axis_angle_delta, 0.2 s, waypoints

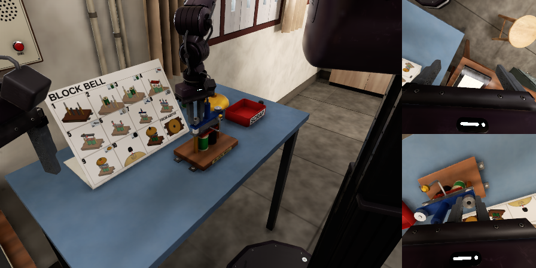R 403 -89 976, 0 0 -100, 63 78 0, 23. L 451 441 1158, 0 0 -100, 0 100 0, 110. Base. Camera 180 572 1382, 25 -79 -56, -96 -29 0

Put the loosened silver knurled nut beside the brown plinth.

right position: 0.0 0.0 0.5; rotation: -0.08 0.14 0.99 0.6; gripper: 1.3
left position: 0.0 0.0 0.0; rotation: 0.97 0.12 0.22 0.1
base: 0.0 0.0 0.0
